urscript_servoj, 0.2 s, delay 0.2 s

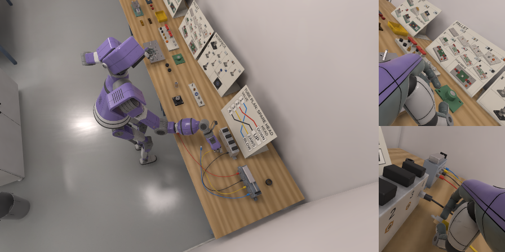R joints 41 13 20 78 -40 -72 71, 510 -533 41, 23 -26 -94, 2 -96 27, 3, tips 18 33 107, 19 57 109, 7 45 62, -10 43 55. L joints -39 38 25 139 -13 -31 133, 347 355 146, 80 -41 -44, -46 -89 -2, 16, tips 17 -25 106, 17 -69 108, 6 -43 74, -10 -40 66. Torso joints 499. Base. Camera 85 -970 1514, 18 41 -89, 93 -37 2
servoj([0.7083, 0.2268, 0.3428, 1.3559, -0.7053, -1.2539, 1.2348]) # right
rq_move(248) # right
set_thumb([0.018, 0.033, 0.107]) # right
set_index([0.019, 0.057, 0.109]) # right
set_middle([0.007, 0.045, 0.062]) # right
set_ring([-0.010, 0.043, 0.055]) # right
servoj([-0.6822, 0.6552, 0.4438, 2.4211, -0.2326, -0.5339, 2.3294]) # left
rq_move(212) # left
set_thumb([0.017, -0.025, 0.106]) # left
set_index([0.017, -0.069, 0.108]) # left
set_middle([0.006, -0.043, 0.074]) # left
set_ring([-0.010, -0.040, 0.066]) # left
set_torso([0.499])
set_base([0.000, 0.000, 0.0000])

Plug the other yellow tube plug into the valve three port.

servoj([0.5678, 0.2531, 0.4708, 1.5506, -0.2607, -1.1959, 0.9573]) # right
rq_move(254) # right
set_thumb([0.019, 0.040, 0.104]) # right
set_index([0.020, 0.049, 0.104]) # right
set_ring([-0.010, 0.043, 0.056]) # right
set_index([0.018, -0.069, 0.108]) # left
set_middle([0.006, -0.044, 0.074]) # left
set_base([0.000, 0.000, 0.0001])
